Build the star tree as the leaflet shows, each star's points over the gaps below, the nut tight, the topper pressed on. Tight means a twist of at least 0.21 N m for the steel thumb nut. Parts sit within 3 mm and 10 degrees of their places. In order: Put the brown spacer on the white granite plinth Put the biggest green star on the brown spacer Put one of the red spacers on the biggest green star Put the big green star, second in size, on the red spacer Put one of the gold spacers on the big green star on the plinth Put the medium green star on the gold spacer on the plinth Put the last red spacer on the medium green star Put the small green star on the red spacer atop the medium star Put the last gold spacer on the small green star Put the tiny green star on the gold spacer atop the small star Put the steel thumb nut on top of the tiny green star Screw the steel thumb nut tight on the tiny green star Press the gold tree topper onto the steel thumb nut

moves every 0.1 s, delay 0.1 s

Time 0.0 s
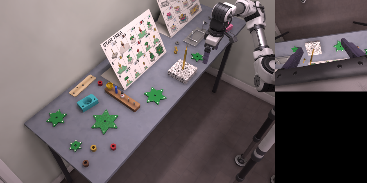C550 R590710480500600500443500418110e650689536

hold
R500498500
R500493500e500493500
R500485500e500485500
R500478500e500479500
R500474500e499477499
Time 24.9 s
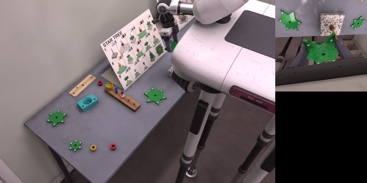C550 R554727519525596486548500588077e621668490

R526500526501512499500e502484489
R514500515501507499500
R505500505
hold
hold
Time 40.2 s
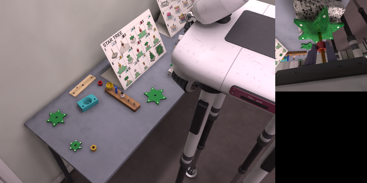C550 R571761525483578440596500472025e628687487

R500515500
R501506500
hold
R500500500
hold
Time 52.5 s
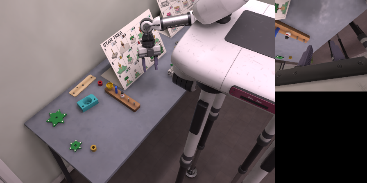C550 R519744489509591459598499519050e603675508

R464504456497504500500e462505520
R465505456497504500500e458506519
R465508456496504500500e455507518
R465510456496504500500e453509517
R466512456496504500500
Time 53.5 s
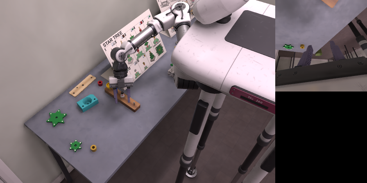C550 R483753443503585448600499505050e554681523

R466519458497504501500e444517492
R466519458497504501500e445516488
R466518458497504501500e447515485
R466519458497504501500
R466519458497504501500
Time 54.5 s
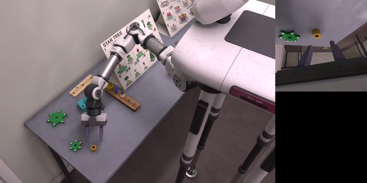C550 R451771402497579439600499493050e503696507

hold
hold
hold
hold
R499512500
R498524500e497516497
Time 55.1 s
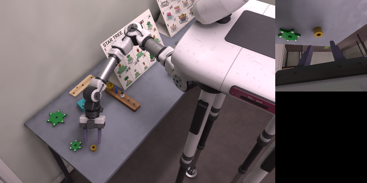C550 R450772400495579439600500492050e502696506

R499530499e497519497
R500526499500500500460e498517497
R500517500500500500460
R500508500500500500460
R500503500500500500460
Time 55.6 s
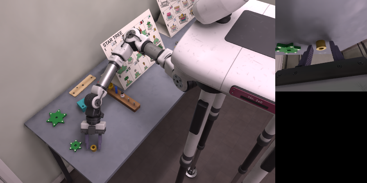C550 R449784400496579438600499492040e501704505

R500500500500500500467
hold
hold
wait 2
R501483502
R505467505500498500500
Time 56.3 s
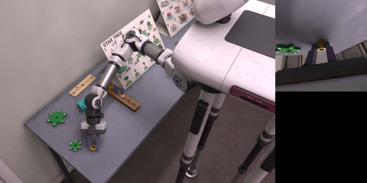C550 R450782400496579438600499492025e501703505

R517463516500492500500
R529470527500487500500
R537478536500484500500
R541482539500482500500e543499523
R542485541500481499500
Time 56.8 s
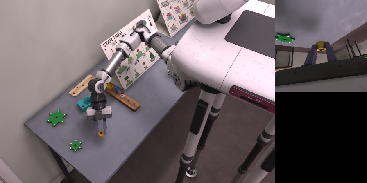C550 R462768412506579439599500511025e512697513

R542485541500481499500
R542485540500482499500
R542484541500482500500
R543484541499481499500e542491510
R544484541500481499500e543492508
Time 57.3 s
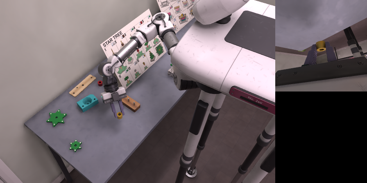C550 R483760433525579444591501541025e535694522

R542485541500481499500
R541485542500481499500
R540485542500481499500
R541485541500482499500
R541485541500482500500
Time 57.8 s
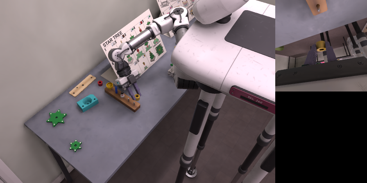C550 R505752455542579455573500569025e556688524

R541485542500481500500e539487494
R541486543500481499500e538485492
R540486543500481499500e535470488
R540484543500482499500e535467484
R540483542501482499500e535466481
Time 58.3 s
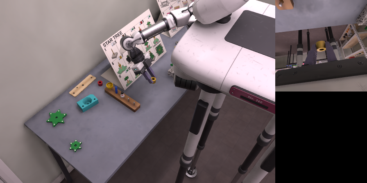C550 R528743478555579472544500590025e580674518

R540483542501482500500e535466477
R540483543500481500500e536473476
R540484543500481499500
R540485543500481499500
R539484543500482500500
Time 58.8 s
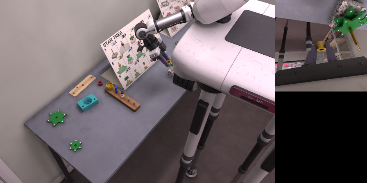C550 R546736498561579490517500599025e596664508

R539484542501482500500
R539484542501482500500
R538484542501482499500e533499469
R533486537500484499500e529507474
R526490529500487500500e521508480
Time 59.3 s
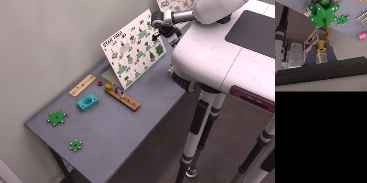C550 R568727520561579510483500599025e618662490

R514495517
R505498506
hold
R500500500
R500501500
R501506500e499498500
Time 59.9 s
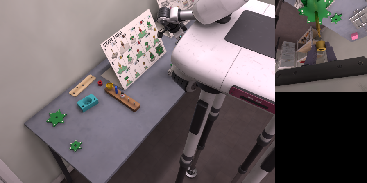C550 R571725524560579514477500597025e621663487

R501511500e498496500
R501514500
R500515500
R499515500500499500500e498502504
R499515500e496497503
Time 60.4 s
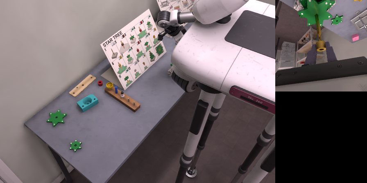C550 R572731524560579514477500597025e620663488

R500513500
R500512500
R500512500
R500513500
R500519500
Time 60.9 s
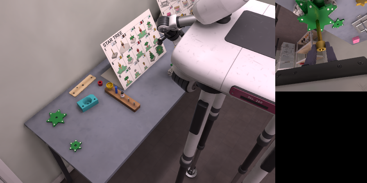C550 R572738524560579514476500597025e619664490

R500526500
R500533501
R499536501
R499533500e492512512
R499527500501500500520e491501510
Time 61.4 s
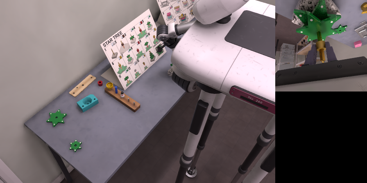C550 R572752525560579514476500597025e618671495

R500515500e493497506
Re497498502
R500500500
hold
hold
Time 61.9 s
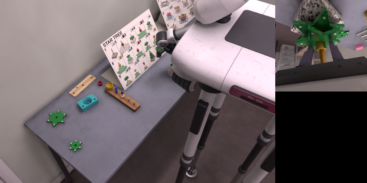C550 R571759525560579515476499597045e615672498

R495487499
R487474497499500500532
R471473492
R456481486500501501500
R448487482499502503500
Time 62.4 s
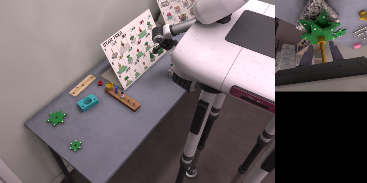C550 R560750521559579514477500597052e608668502

R448489479499502505500
R449491477499502506500
R449492475498503507500e462492517
R448494475498504508500e460490515
R448494475498504508500
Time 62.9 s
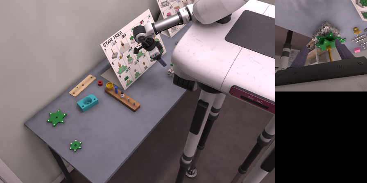C550 R533745510551585510482499598077e589666512

R449496474498503508500
R449497474498503508500
R448497474499503508500
R448498473499503508500
R448500473499503508500
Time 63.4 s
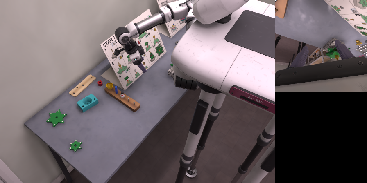C550 R509743498541591506486499599077e572668518

R448502473499503508500
R447504474499503508500
R447506474499503508500
R448508475499503508500
R448509475499504509500
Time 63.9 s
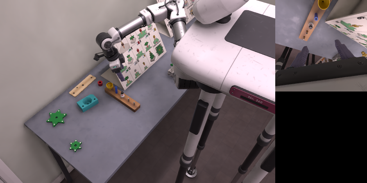C550 R479745482527596502492500600077e543672520

R448510475499504509500
R448512476500503508500
R448515476500503508500
R449517477500503509500
R450518477500503509500
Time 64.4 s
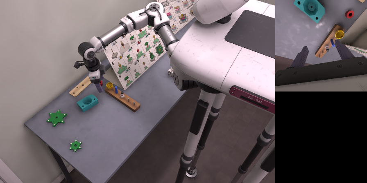C550 R452752470513599500499500600077e521678516

R450519478500503508500
R450521477500503508500e462520482
R450522477500503509500
R451522477501503509500
R452522478501503508500
